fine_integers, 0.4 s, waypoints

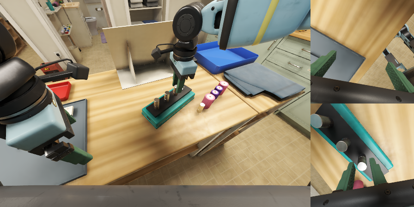R 532 -88 104, -1 0 -100, 97 23 -1, 32. L 308 184 147, 0 0 -100, -75 -66 0, 110. Base. Head 0 51. Camera 215 0 384, 63 0 -77, 0 -100 0
53216,-8754,10441,-19523,-24569,139,3226,30755,18448,14653,-28643,12880,67,11000,0,0,0,1,8850

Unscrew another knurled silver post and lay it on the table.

53113,-8723,8483,-19525,-24568,133,3226,30736,18439,14677,-28643,12880,67,11000,-3,2,0,-4,8841
